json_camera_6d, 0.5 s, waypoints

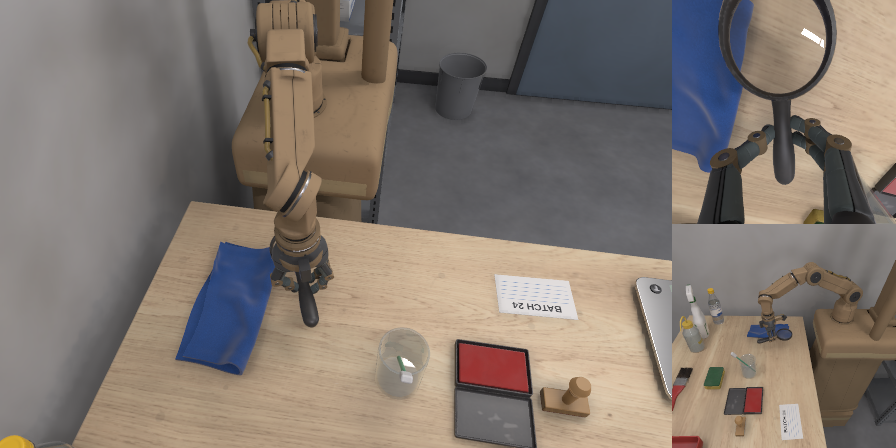R -49 94 739, 1 58 81, 97 -20 13, 12, tips 0 -15 121, 10 11 123, -10 13 122. Camera 695, 0 -64 -76
{"arm": {"position": [-0.049, 0.094, 0.739], "rotation": [-0.240, -0.788, 0.567, 0.971, -0.199, 0.134], "gripper": 0.012, "thumb": [0.000, -0.015, 0.121], "index": [0.010, 0.011, 0.123], "middle": [-0.010, 0.013, 0.122]}}

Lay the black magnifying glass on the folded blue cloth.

{"arm": {"position": [-0.157, 0.111, 0.738], "rotation": [0.133, -0.770, 0.624, 0.991, 0.101, -0.086], "gripper": 0.000, "thumb": [0.000, 0.016, 0.102], "index": [0.010, -0.015, 0.108], "middle": [-0.010, -0.013, 0.109]}}
